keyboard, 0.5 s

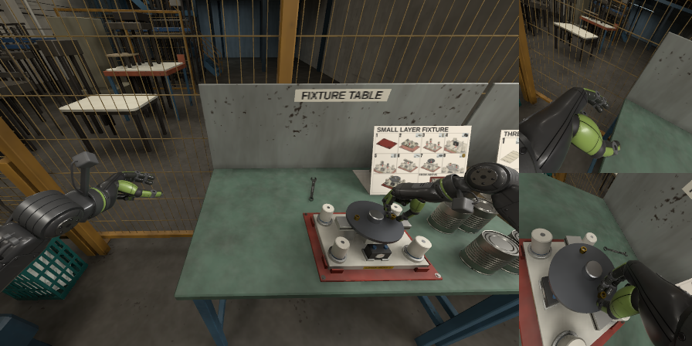R 412 442 380, 0 100 0, -65 0 76, 10, tips 15 36 125, 24 60 126, 7 61 126, -10 40 66, -22 39 59. L -304 350 408, 61 57 55, 67 -1 -74, 63, tips 15 -8 124, 24 -86 126, 6 -86 125, -10 -40 66, -21 -39 59. Base. Camera 583, 0 60 80, 100 0 0

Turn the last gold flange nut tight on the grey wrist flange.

R> f1 w2 q22 x10 thumb 1 14 -6 index -2 -7 -4 middle 0 -8 -4 ring 0 0 -3 little 1 1 -3 L> w1 B 0 0 -0.1
